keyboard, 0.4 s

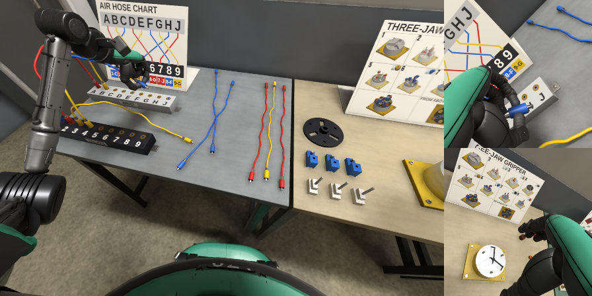R 519 51 127, 0 100 1, 58 -1 82, 96, tips 15 -12 123, 21 106 124, 4 106 125, -13 107 122, -28 104 102. L -253 319 462, -3 100 1, -34 0 -94, 1, tips 17 -34 106, 18 -57 108, 6 -43 65, -9 -41 58, -21 -41 53. Base. Head 5 48. Camera 474, -1 82 58, 100 1 0

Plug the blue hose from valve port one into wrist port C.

L> a76 r6 w54 i9 e5 j20 x1 middle 0 -1 -1 ring -1 -2 -2 little 0 -1 -1
